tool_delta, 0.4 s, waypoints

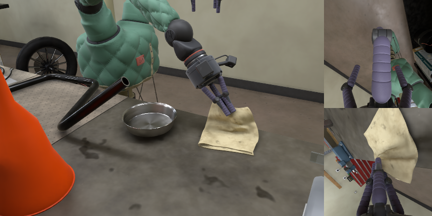R 154 362 660, 49 71 -51, -69 67 28, 4. L 169 197 1160, 0 100 0, -54 0 -84, 102. Camera 1323, -3 46 89, 100 5 0

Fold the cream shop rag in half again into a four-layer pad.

R520498509491485517496 L500500500500500500500
